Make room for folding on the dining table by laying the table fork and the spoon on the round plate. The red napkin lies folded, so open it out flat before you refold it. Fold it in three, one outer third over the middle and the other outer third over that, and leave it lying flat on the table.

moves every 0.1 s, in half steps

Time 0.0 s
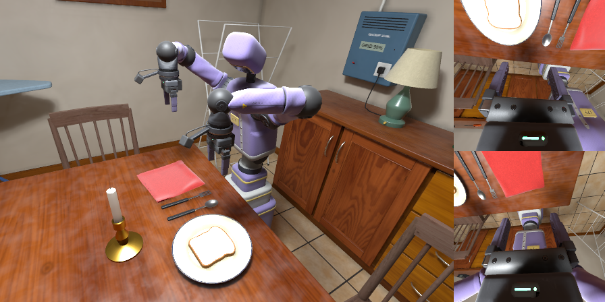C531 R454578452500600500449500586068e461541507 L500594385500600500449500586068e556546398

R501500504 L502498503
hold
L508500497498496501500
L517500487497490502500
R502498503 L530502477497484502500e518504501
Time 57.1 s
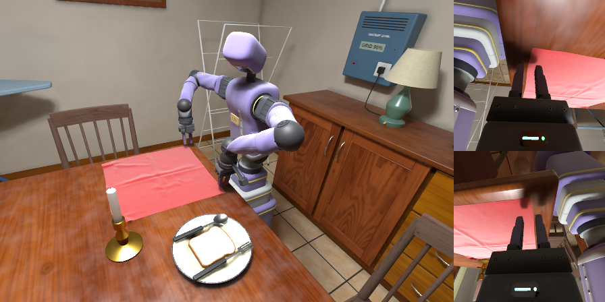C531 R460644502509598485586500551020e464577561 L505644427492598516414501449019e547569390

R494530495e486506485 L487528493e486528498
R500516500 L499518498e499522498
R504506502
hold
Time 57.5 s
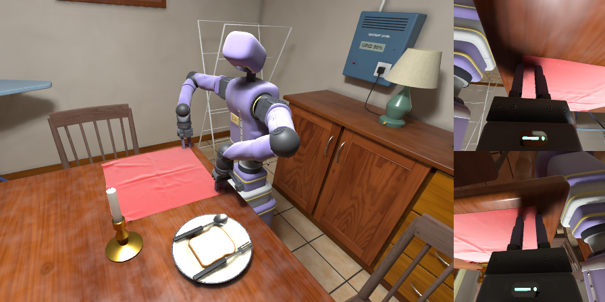C531 R459648502509598485586500551020e462578559 L503648426491598515414500449019e546573390

hold
R503504500500500500490 L501502502499500498491
R503504500500500500490 L501502502499500498491
R503504500500500500490 L503502500500500500493
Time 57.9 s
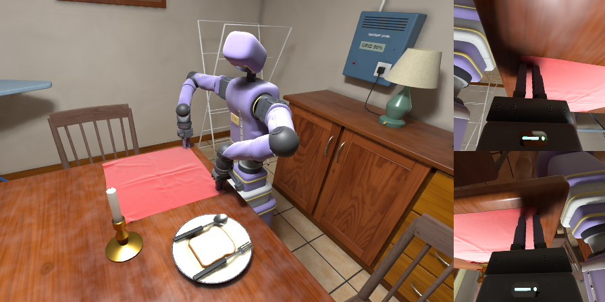C531 R459648502509599485586500551010e462578559 L503648427492599515414501449006e545573390

R503504500500500500494 L503502500500500500495
R503504500500500500495
hold
hold
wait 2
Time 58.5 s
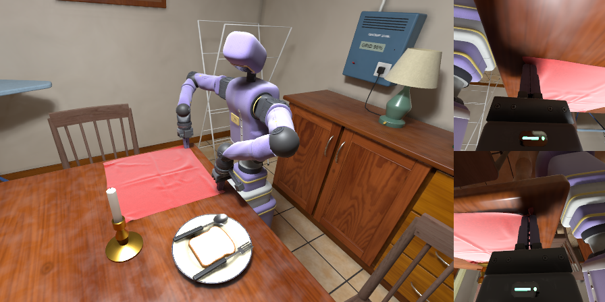C531 R459648501508599485586500551002e462578559 L503648427492599515414501449000e545573390

hold
hold
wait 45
L499496498500500500521
L495490496
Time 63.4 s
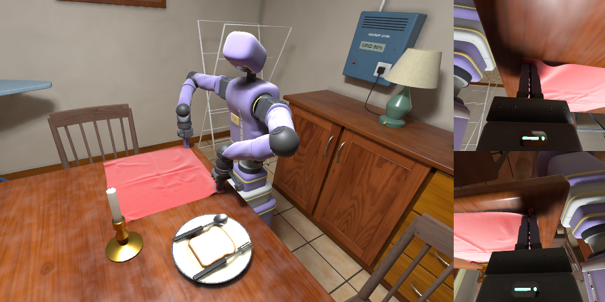C531 R459648501509599485586500551002e462578559 L503648426492599515414501449009e545573390

Le504506499
hold
L503506500
L501512502
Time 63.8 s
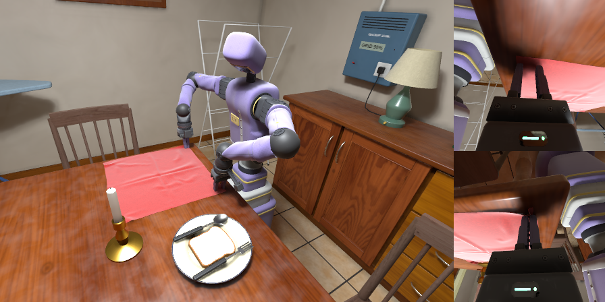C531 R459648501508599485586500551002e462578559 L502648426492599515414501449021e546574390

L501510502
hold
L501504502502500499500
hold
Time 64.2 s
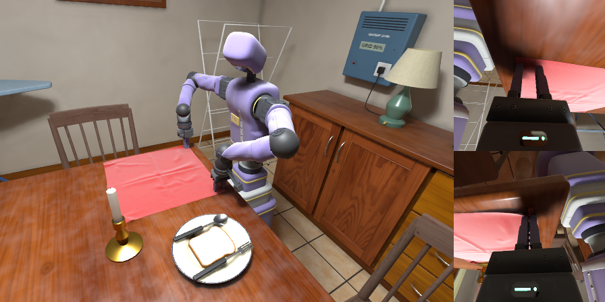C531 R459648501508599485586500551002e462578559 L502648426492599515414501449021e545574390

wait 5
L503506500500500500479
hold
hold
hold
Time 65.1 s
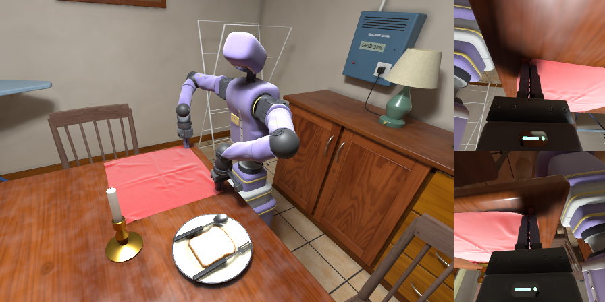C531 R459648502508599485586500551002e462578559 L502648426492599515414501450002e546574390

hold
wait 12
R502498503502500499500 L504500502502500499500
R505468504509500488500 L507468502507498487500e507500500
R509432505514500476500 L512432506514498476500
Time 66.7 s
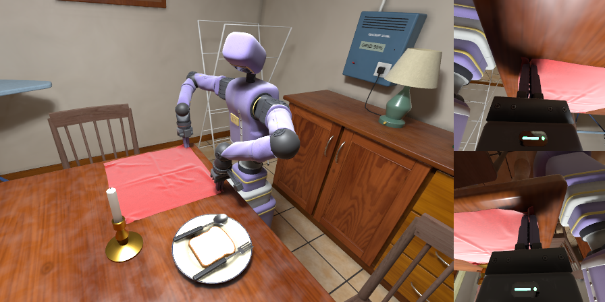C531 R459646502512599488586496551000e462577559 L502646426496598517414506449002e547574390

R515414506516500472500 L519414511518500474500
R517416509515500473500 L520416513516502475500
R512450506509500483500 L512450509511502484500
hold
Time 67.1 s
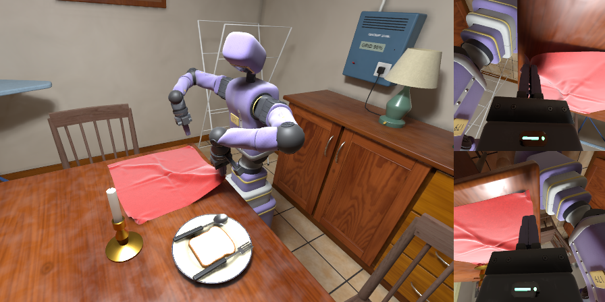C531 R462630503529596497584476550000e462574558 L505630427512595527416524451002e548569390

R503498500
hold
hold
hold
R505522496494500512510
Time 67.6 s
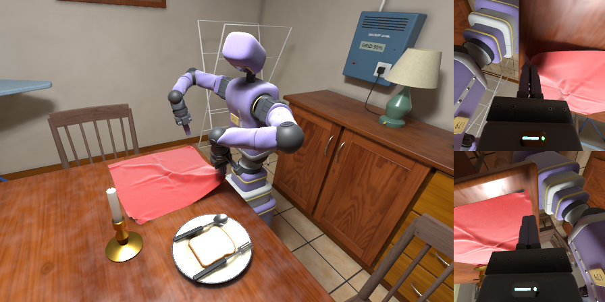C531 R462630503530595497583475550000e461573558 L505630428512595528416525451002e548569390

R510546490487500523518
R513552487486500524500
R511550489484500522515
R510544493488500517500
